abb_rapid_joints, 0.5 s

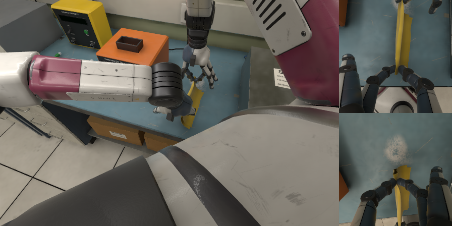R joints 131 -10 -24 103 -141 37 -85, 506 -336 74, -3 -4 -100, -73 -69 5, 0, tips 0 -6 145, 23 84 143, 0 11 147, -23 77 145. L joints 93 -6 78 103 64 64 -19, 389 -209 72, 26 -35 -90, -73 -69 6, 0, tips 0 15 146, 23 -91 138, 0 -3 148, -23 -88 140. Torso joints 234. Camera 124 -32 506, 52 -26 -82, -45 -89 0
T_ROB_R: MoveAbsJ [131.1,-10.2,-24.1,102.7,-141.0,37.4,-84.6], vmax, fine, tool0;
T_ROB_R: g_MoveTo 0.0;
T_ROB_R: Set_thumb [0.0,-6.2,144.7];
T_ROB_R: Set_index [23.0,83.8,143.2];
T_ROB_R: Set_middle [0.0,10.7,146.6];
T_ROB_R: Set_ring [-23.0,77.2,145.0];
T_ROB_L: MoveAbsJ [93.1,-6.0,77.5,102.8,63.8,64.2,-18.9], vmax, fine, tool0;
T_ROB_L: g_MoveTo 0.0;
T_ROB_L: Set_thumb [0.0,14.7,146.2];
T_ROB_L: Set_index [23.0,-91.4,138.4];
T_ROB_L: Set_middle [0.0,-2.9,147.6];
T_ROB_L: Set_ring [-23.0,-88.3,139.9];
Set_torso [234.0];

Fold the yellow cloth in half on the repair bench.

T_ROB_R: MoveAbsJ [124.2,-9.5,-20.4,96.4,-137.3,34.1,-83.5], vmax, fine, tool0;
T_ROB_R: g_MoveTo 0.5;
T_ROB_R: Set_thumb [0.0,2.7,140.8];
T_ROB_R: Set_index [23.0,88.9,139.4];
T_ROB_R: Set_middle [0.0,-3.3,140.7];
T_ROB_R: Set_ring [-23.0,77.3,145.0];
T_ROB_L: MoveAbsJ [90.7,-3.2,71.6,101.2,58.8,60.9,-20.4], vmax, fine, tool0;
T_ROB_L: g_MoveTo 0.5;
T_ROB_L: Set_thumb [0.0,6.1,143.2];
T_ROB_L: Set_index [23.0,-94.0,136.4];
T_ROB_L: Set_middle [0.0,6.8,143.4];
T_ROB_L: Set_ring [-23.0,-88.5,139.7];
